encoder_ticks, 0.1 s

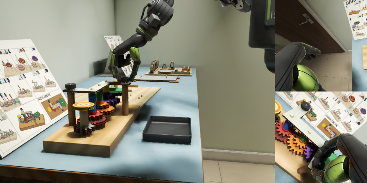R joints -39 108 17 136 41 -64 99, 386 -340 972, 0 0 -100, 92 -40 0, 22, tips 18 29 124, 24 65 126, 7 66 125, -10 40 60, -21 40 54. L joints 108 6 -63 95 71 -115 81, 424 -45 1273, 0 0 -100, -100 0 0, 96, tips 15 12 123, 21 -106 124, 4 -106 125, -13 -107 122, -28 -104 102. Torso joints 472. Base. Camera 665 492 1108, -35 -91 -20, -93 36 0
1606,3278,2242,3599,2519,1325,3175,22,18,29,124,24,65,126,7,66,125,-10,40,60,-21,40,54,3276,2111,1332,3130,2860,735,2966,96,15,12,123,21,-106,124,4,-106,125,-13,-107,122,-28,-104,102,472,0,0,2048

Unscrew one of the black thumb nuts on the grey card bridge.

1725,3147,2167,3578,2552,1400,2875,7,16,45,119,22,55,123,6,59,122,-10,41,58,-21,41,53,3275,2111,1331,3130,2859,735,2967,96,15,12,123,21,-106,124,4,-106,125,-13,-107,122,-28,-104,102,473,0,0,2048
